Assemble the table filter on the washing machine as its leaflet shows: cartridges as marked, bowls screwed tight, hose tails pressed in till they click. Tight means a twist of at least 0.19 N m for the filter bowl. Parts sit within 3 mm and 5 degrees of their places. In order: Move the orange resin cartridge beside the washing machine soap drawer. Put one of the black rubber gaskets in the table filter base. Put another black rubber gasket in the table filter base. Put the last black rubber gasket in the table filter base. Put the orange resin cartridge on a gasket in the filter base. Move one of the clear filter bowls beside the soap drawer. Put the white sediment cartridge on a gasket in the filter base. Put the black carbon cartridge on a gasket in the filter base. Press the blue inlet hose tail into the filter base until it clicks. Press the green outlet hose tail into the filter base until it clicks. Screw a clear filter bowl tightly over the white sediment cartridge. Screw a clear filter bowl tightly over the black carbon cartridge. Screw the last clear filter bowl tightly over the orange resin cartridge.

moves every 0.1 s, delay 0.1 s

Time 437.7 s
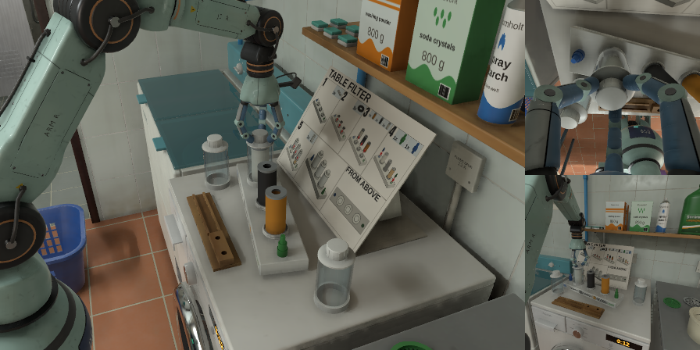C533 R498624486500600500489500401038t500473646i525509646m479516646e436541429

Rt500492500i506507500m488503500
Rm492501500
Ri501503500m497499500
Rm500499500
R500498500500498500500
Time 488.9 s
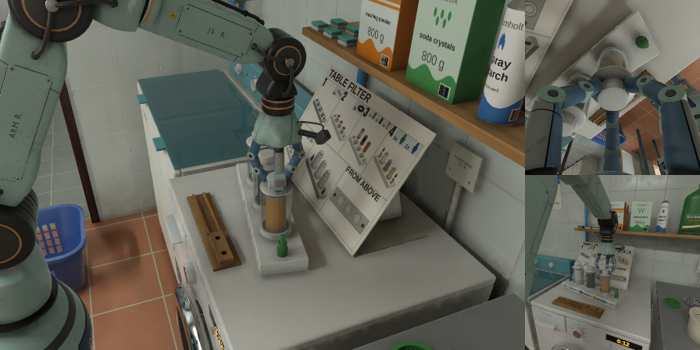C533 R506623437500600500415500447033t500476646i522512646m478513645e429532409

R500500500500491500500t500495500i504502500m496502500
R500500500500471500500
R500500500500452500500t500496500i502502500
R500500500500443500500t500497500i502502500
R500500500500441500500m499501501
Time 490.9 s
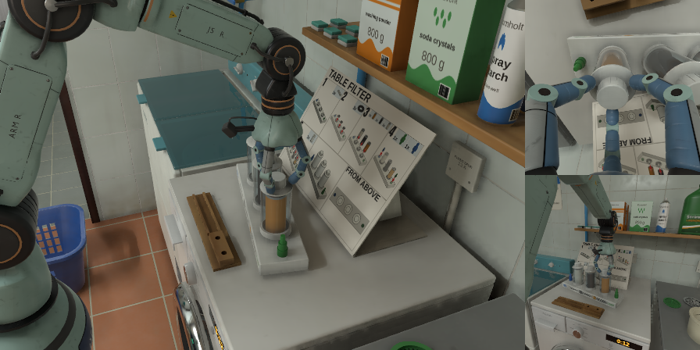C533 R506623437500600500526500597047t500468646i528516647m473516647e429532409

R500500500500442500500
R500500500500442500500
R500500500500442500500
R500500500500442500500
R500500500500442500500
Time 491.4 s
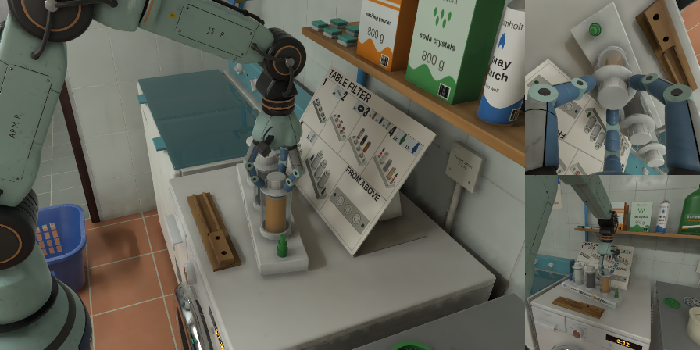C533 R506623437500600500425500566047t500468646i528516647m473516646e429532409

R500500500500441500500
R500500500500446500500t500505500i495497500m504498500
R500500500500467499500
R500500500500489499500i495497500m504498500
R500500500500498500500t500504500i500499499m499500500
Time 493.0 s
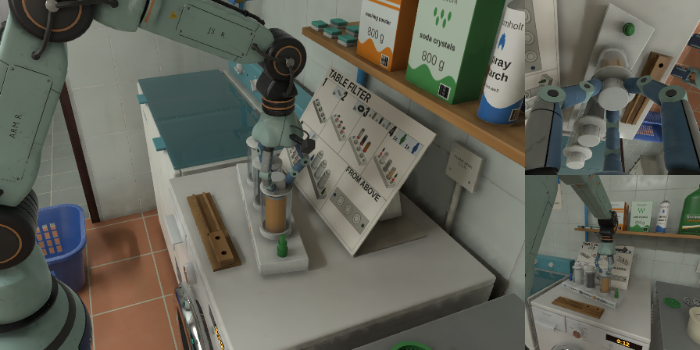C533 R506623437500600500400500502032t500477646i521512645m479513646e429532409

R500500500500557500500
R500500500500556500500
R500500501500558500500
R500500501500558500500
R500500501500557500500
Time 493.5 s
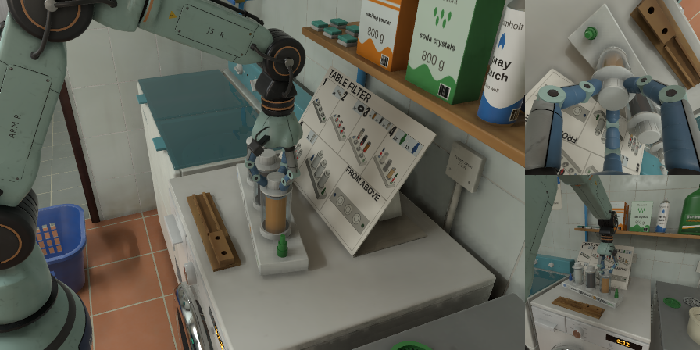C533 R506623437500600500453500589032t500477646i522511645m479512645e429532409

R500500501500556500500
R500500501500556500500
R501500501500558500500
R501500501501557500500
R501500501501558500500
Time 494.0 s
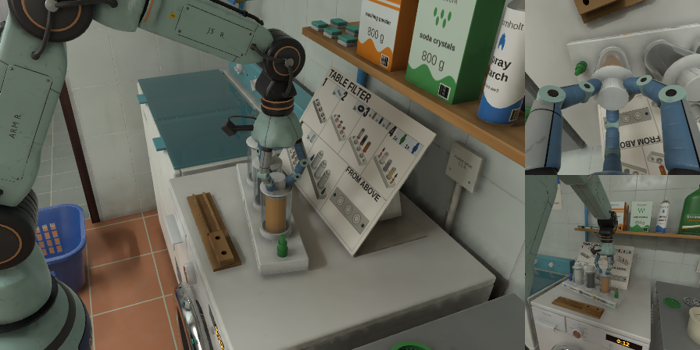C533 R506623437500600500565500576032t500477646i522511645m479512645e429532409

R501500501500557500500m515490493
R501500500500557500500
R501500500500558500500
R501500500500558500500
R501500500500556499500
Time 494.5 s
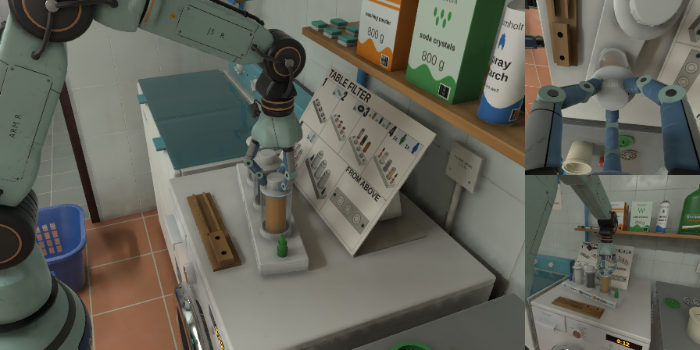C533 R506623437500600500599500487032t500477646i521511645m479512646e429532409

R501500500500557499500
R501500499500557500500
R501500499500557500500
R501500499500557500500
R500500499500557500500
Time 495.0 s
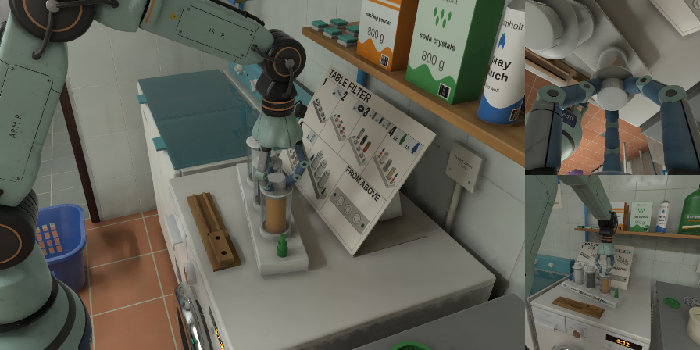C533 R506624437500600500536500407032t500477646i521511645m478512646e429532409

R500500499500557500500
R500500500500556500500
R500500500500556500500
R500500500499544500500
R500500500499532500500t500510496i488494495m512492494
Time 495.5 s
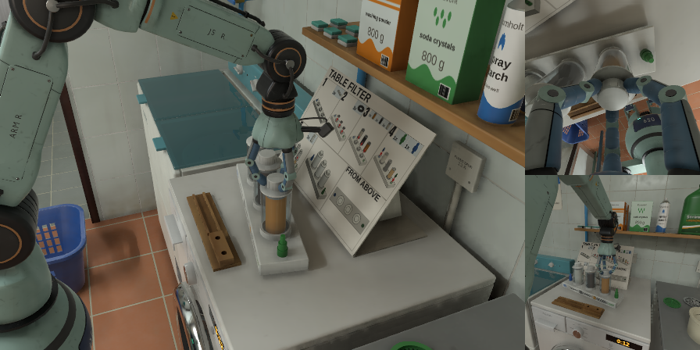C533 R506624437500600501435500424032t500477646i521511645m478512646e429532409

R500500500500517500500t500504499i496498499m504497499
R500500500500506500500t500499500i501500500m499500500
R500500500500499500500t500497500i502501500m497501500
R500500500500492500500t500495500i504503500m496502500
R500500500500474500500t500493500i505504500m495503500
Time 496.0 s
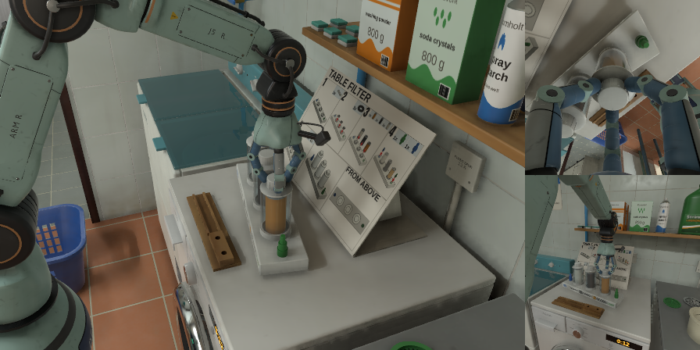C533 R506624437500600500416500445037t500474646i523512646m476513646e429532409

R500500500500457500500m497503500
R500500500500449500500
R500500500500447500500
R500500500500447500500i500500501
R500500499500447500500
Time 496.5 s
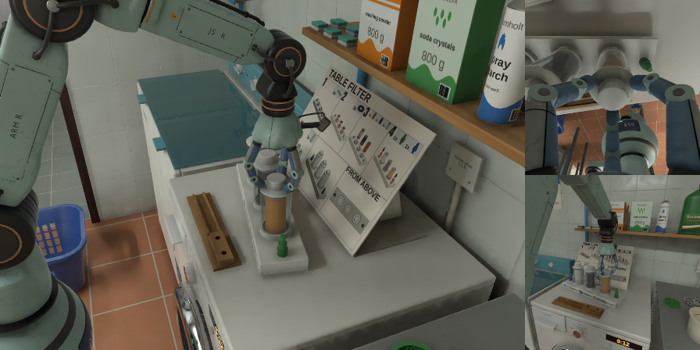C533 R506624437500600500475500403048t500468646i528516646m473516646e429532409

R500500499500448500500
R500500500500448500500
R500500500500448500500
R500500500500452500500t500504501i495497500m503498501
R500500500500470500500
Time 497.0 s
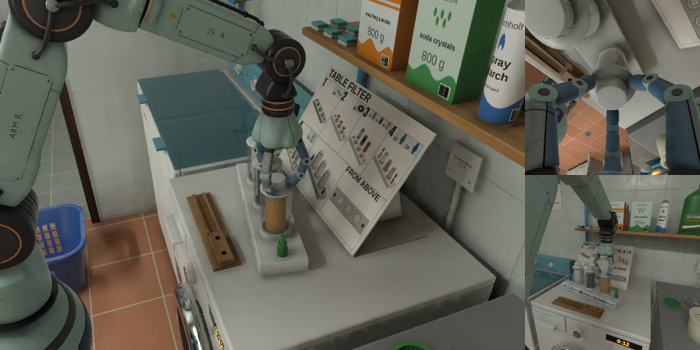C533 R506624437500600500568499427048t500468646i528516647m473516646e429532409

R500500500500490501500t500505500i495497500m504498500
Rt500506500i495497500m505497500
R500501500500500500500t500506500i500501500m505497500
Rt500501500i501501500m504497500
Rt500504498i496497498m503498498
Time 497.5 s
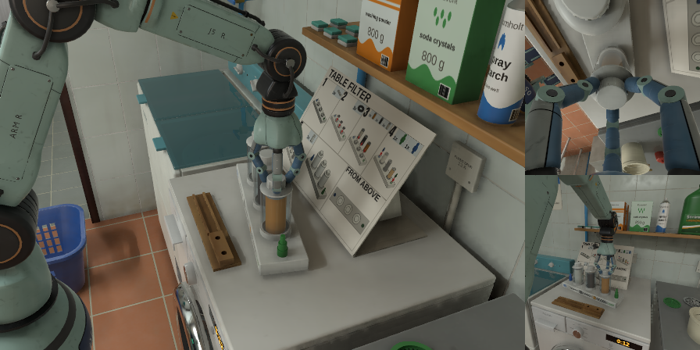C533 R506623437500600500585500448036t500474647i522513647m478513647e429532409

Rt500510496i488493495m510493495
Rt500516493i482489491m517490491
Ri482490492m517489492
Ri483490492
R500500500500503500500m516489492
R500500500500521500500
R500500500500539500500
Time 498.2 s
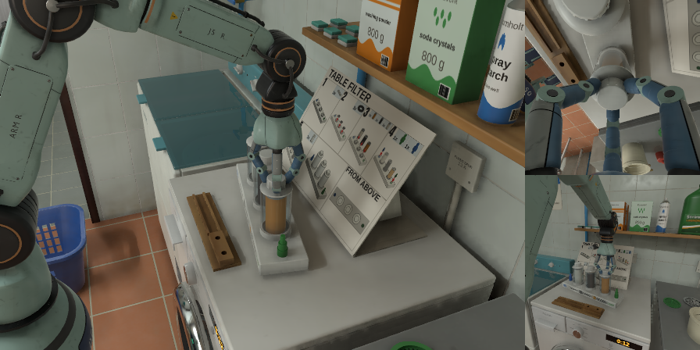C533 R506624437500600500584500446032t500476646i521512646m480513646e429532409

R500500500500547500500
R500500500500549500500t500516493i481490491m518488490
R500500500500550500500
R500500500500548500500m517487490
R500500500500542500500
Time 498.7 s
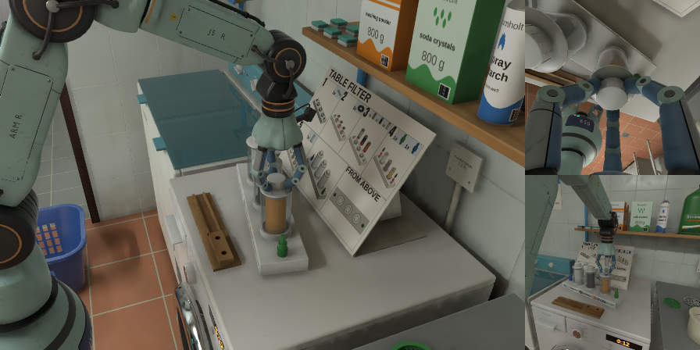C533 R506624437500600500515500401032t500476646i520512646m480513646e429532409

R501500500500535500500
R501500501500526500500
R501499500499518500500
R501499500500513500500i478493491m515484491
R501500500500509500500
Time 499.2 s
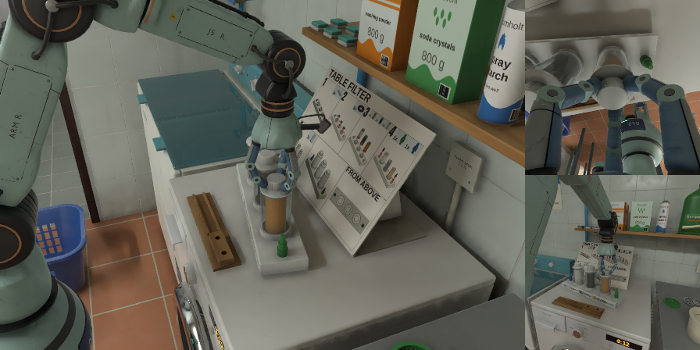C533 R506624437500600500456500410032t500476646i523509646m482515646e429532409

Ri477495490m513482491
R501500500500502500500
hold
hold
R501500500500505500500i476496490m513481491
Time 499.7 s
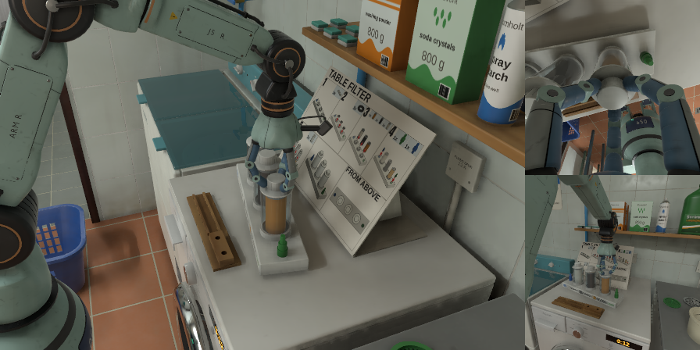C533 R506624437500600500451500413032t500476646i522509646m481514646e429532409

R501500500500510500500
R501500500500510500500
R501500500500508500500t500515494i475497490m512480490
R501500500500506500500
Ri475499490m512478490
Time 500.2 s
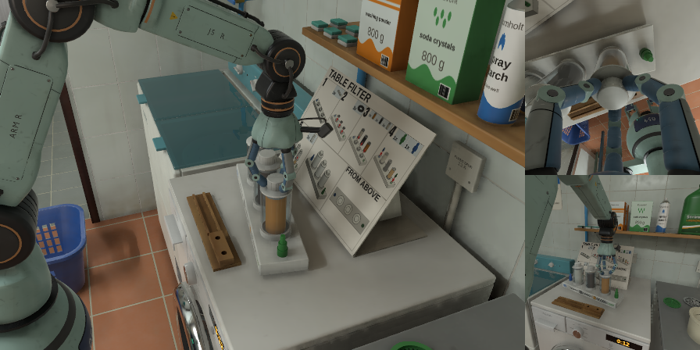C533 R506624437500600500441500419032t500476646i523509646m482515646e429532409

hold
Ri476501490m512477490
Rt500512496i483496493m512485493
Rt500504499i494500498m503494498
Rt500499500i501500500m499500500
R500500500t500497500i502502500m497501500
Rt500495500i504503500m496502500
R500500500t500488500i509508500m489503500
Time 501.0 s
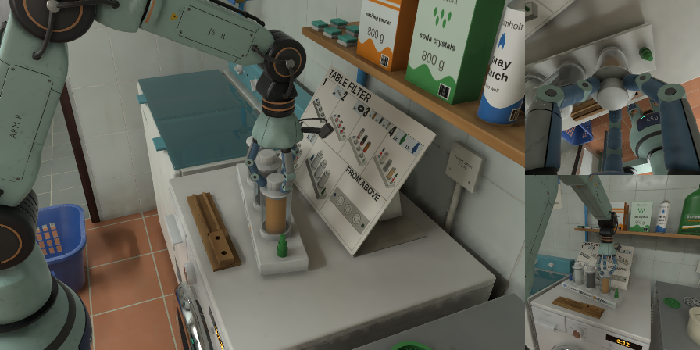C533 R506624437500600500439500421037t500474647i524509646m479517646e429532409

Rt500491500i508508500
Rt500495500i504506500m493501500
hold
hold
R499498500m500499500
R496488498
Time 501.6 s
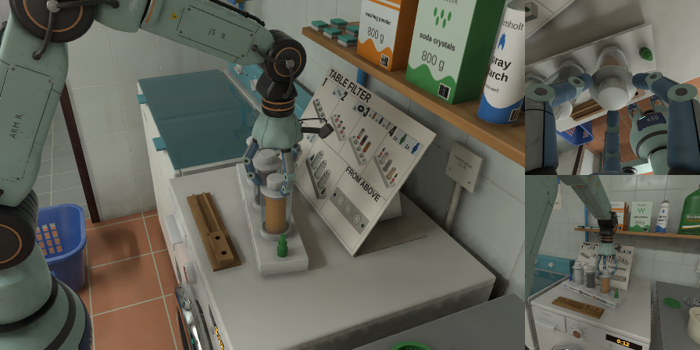C533 R506624437500600500438500421056t500464647i531518646m469519647e429532409

R490477496
R478471491
R467473487
R463475486
R464477486t500498500i502501500m498501500
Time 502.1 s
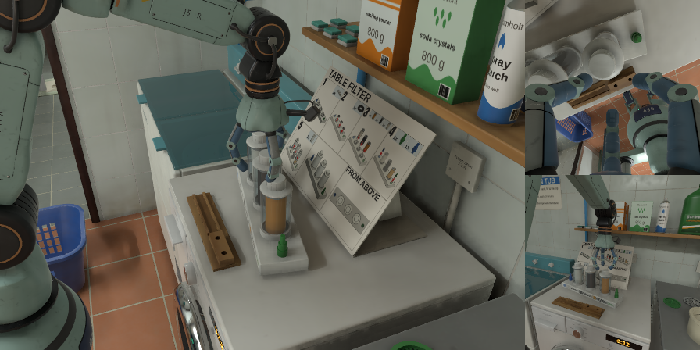C533 R497612433500600500438500421056t500464647i531518646m469518647e418527404

R470481488
R477486491
R488493496
R496498499
hold
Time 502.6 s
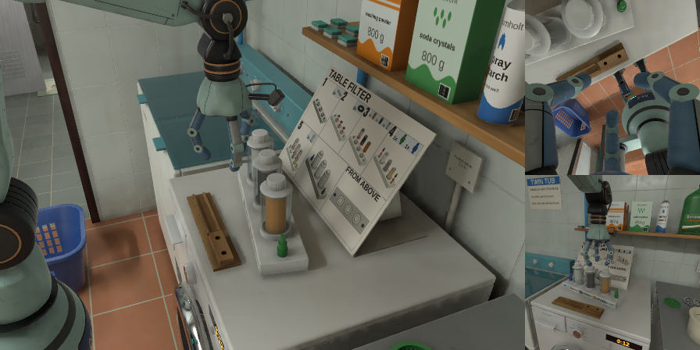C533 R482604428500600500438500421060t500462647i533519646m467519647e402523399

hold
hold
hold
hold
hold
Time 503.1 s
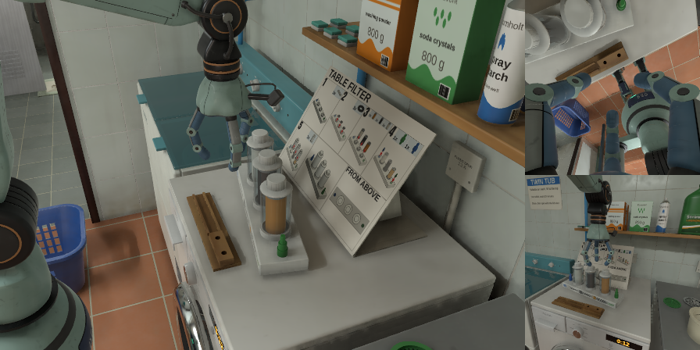C533 R482604428500600500438500421060t500462647i533519646m467519647e403523399

hold
hold
hold
hold
hold
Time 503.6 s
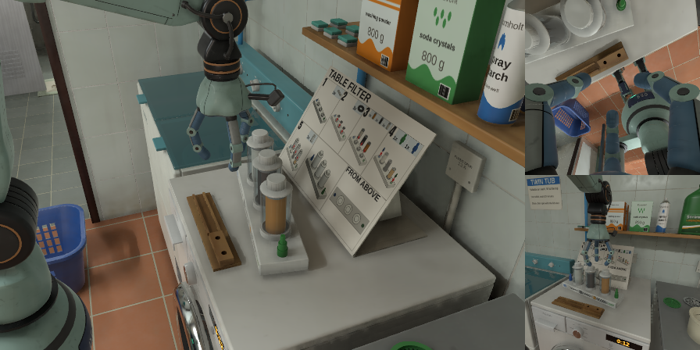C533 R482604428500600500438500421060t500462647i533519646m467519647e403523399

done
